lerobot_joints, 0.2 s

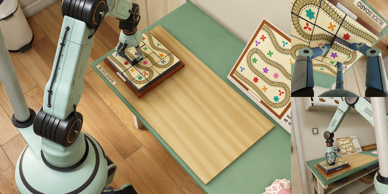R joints -27 29 106 -5 37 -59, 413 219 88, 0 1 -100, 1 100 1, 59, tips 0 -35 146, 33 20 146, -33 20 146. Torso joints 265. Base. Camera -105 -651 1345, 28 45 -85, 78 -62 -7
{"j1.pos": -26.7, "j2.pos": 28.5, "j3.pos": 106.4, "j4.pos": -5.5, "j5.pos": 37.5, "j6.pos": -58.8, "grip.pos": 41, "thumb_x.pos": 0.0, "thumb_y.pos": -34.5, "thumb_z.pos": 145.9, "index_x.pos": 33.4, "index_y.pos": 20.3, "index_z.pos": 146.2, "middle_x.pos": -32.9, "middle_y.pos": 20.0, "middle_z.pos": 146.3, "t1.pos": 265.4, "forward.pos": 0.0, "left.pos": 0.0, "turn_left.pos": 0.0}

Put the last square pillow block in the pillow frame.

{"j1.pos": -26.6, "j2.pos": 29.1, "j3.pos": 106.4, "j4.pos": -5.5, "j5.pos": 36.9, "j6.pos": -58.8, "grip.pos": 31, "thumb_x.pos": 0.0, "thumb_y.pos": -29.5, "thumb_z.pos": 144.7, "index_x.pos": 13.4, "index_y.pos": 15.3, "index_z.pos": 141.1, "middle_x.pos": -13.2, "middle_y.pos": 14.4, "middle_z.pos": 140.3, "t1.pos": 265.4, "forward.pos": -0.2, "left.pos": 0.2, "turn_left.pos": 0.0}
